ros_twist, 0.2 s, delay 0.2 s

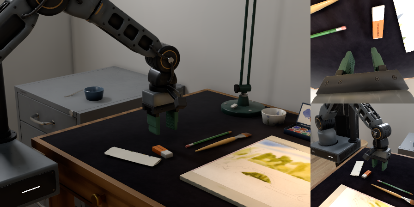R 202 505 48, 1 1 -100, -12 -99 -1, 46. Camera 1074 -326 500, -70 64 -31, 68 74 0

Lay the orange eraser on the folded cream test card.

twist: {linear: {x: 0.076, y: -0.079, z: -0.013}, angular: {x: 0.00, y: 0.02, z: -0.02}}
gripper: {position: 0.036}
